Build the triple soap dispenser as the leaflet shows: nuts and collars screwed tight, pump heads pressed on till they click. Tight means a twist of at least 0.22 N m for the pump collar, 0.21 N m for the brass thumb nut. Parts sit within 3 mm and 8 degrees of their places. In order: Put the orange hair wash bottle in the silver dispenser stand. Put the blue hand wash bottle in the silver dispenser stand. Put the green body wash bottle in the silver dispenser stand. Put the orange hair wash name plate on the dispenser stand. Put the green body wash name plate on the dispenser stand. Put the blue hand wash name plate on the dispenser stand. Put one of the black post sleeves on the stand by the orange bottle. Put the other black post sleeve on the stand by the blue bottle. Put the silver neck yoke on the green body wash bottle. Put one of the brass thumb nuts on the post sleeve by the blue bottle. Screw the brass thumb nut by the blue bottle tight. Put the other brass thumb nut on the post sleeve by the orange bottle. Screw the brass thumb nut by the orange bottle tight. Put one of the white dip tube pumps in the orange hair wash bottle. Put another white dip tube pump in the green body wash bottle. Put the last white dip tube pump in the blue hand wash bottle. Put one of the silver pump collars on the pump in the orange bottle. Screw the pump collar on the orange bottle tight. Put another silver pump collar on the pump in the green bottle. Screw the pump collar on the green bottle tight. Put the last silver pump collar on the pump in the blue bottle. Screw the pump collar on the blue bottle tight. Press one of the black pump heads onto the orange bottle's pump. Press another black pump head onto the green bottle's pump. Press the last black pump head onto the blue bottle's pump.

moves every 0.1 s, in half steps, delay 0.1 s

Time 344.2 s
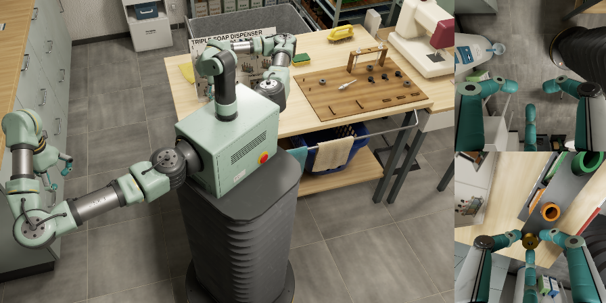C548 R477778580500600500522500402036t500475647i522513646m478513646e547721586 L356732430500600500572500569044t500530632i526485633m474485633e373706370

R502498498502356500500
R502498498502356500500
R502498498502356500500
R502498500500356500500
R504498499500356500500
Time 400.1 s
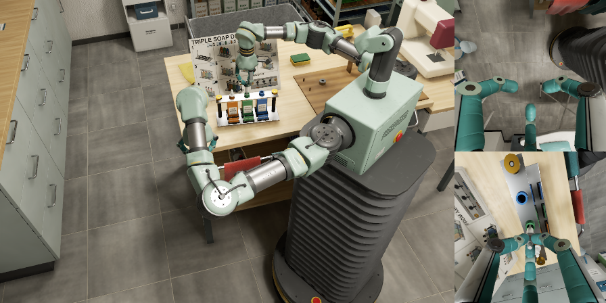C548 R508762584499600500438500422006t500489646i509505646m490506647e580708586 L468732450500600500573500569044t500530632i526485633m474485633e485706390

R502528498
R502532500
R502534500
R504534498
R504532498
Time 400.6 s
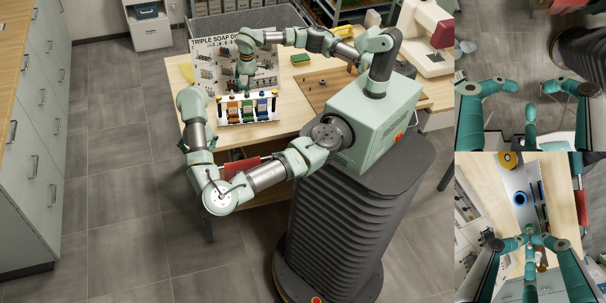C548 R508769584499600500438500422006t500489646i509505646m490506647e580713586 L468732450500600500573500569044t500530632i526485633m474485633e485706390

R504520498
R504510498
hold
hold
R504498499
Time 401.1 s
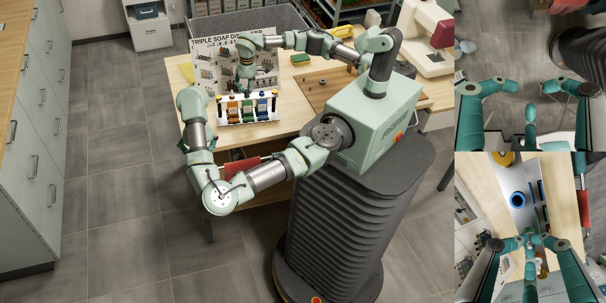C548 R508773583499600500438500422006t500489646i509505646m490506647e580716586 L468732450500600500573500569044t500530632i526485633m474485633e485706390

hold
Rt500512494i485492491m516490490
Rt500504498i495497497m506496497
Rt500499500i501500500m499500500
R506498499t500498500i502501500m498501500
R506496501t500497500i503502500m497502500
R506476501t500496500i503502500m497502500
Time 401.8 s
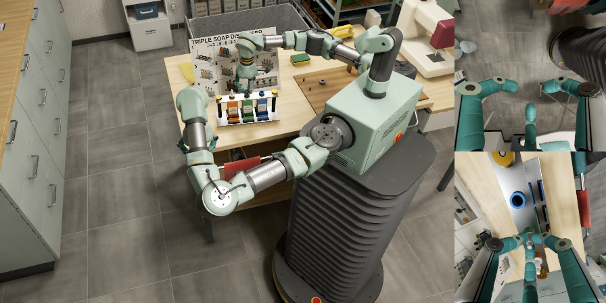C548 R508773583499600500438500422010t500487647i511506647m488507647e580716586 L468732450500600500573500569044t500530632i526485633m474485633e485706390

R506454501t500489500i510506500m491506500
R508442501t500491500m492505500
R512446502i507504500
R525462509
R536474516
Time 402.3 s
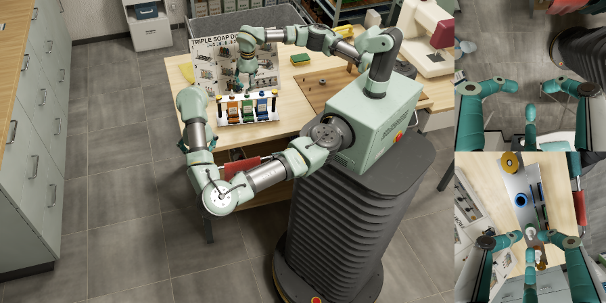C548 R509765584499600500438500422031t500476646i520511647m480512647e580712587 L468732450500600500573500569044t500530632i526485633m474485633e485706390

R553486523502498500500
R569492532
R592494543
R611494550502498500500
R626494556
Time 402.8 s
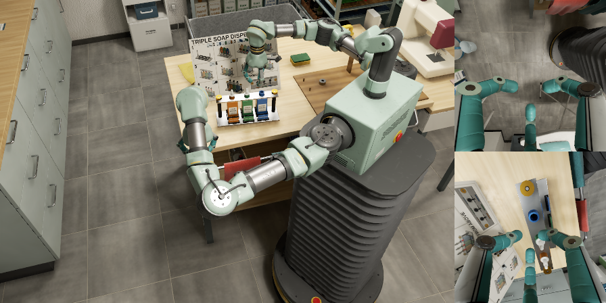C548 R521763590499600502438501421032t500476646i521512647m479512647e590710594 L468732450500600500573500569044t500530632i526485633m474485633e485706390

R631496560502498498500
R631498564502498498500
R631502564504498498500
R634506568
R636508571504498498500
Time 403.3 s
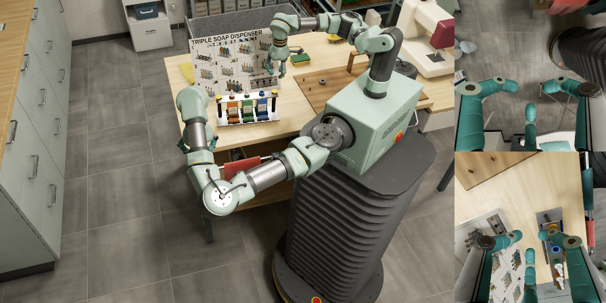C548 R546763602499600504439503421032t500476646i521512647m479512647e614710604 L468732450500600500573500569044t500530632i526485633m474485633e485706390

R640508571
R640506567502496498500
R639504563
R637502563504498498500
R639500565504498498500
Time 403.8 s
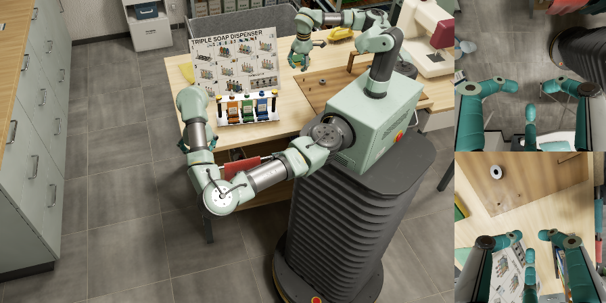C548 R572764616500600505441504420032t500476646i521512647m479512647e640710608 L468732450500600500573500569044t500530632i526485633m474485633e485706390

R640498569
R640496569504498498500
R638496569
R636496569504498498500
R632498568
